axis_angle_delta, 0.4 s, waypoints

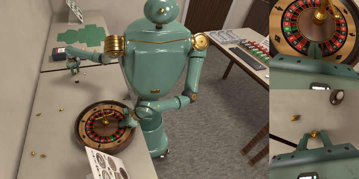R -290 -576 854, 0 0 -100, 79 -62 0, 44. L 306 -229 893, -10 -66 -75, -99 15 -1, 0. Base. Camera 913 -245 1754, -72 11 -68, 12 99 3

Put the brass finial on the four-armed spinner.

right position: 0.0 0.0 0.0; rotation: 0.98 0.05 -0.19 0.3; gripper: 0.0
left position: 0.0 0.0 0.0; gripper: 0.0
base: 0.0 0.0 0.0
